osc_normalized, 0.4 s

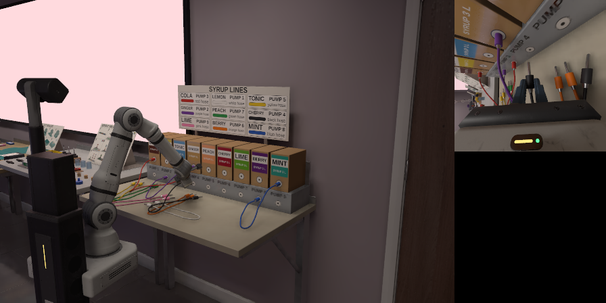R 611 -54 85, 71 46 -54, -15 -65 -74, 16. Base. Camera -1031 -1122 639, 88 43 -20, 44 -90 0

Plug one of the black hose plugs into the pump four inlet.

[0.346, 0.119, -0.213, 0.010, 0.045, 0.079, 1.00, 0.000, 0.000, 0.000]
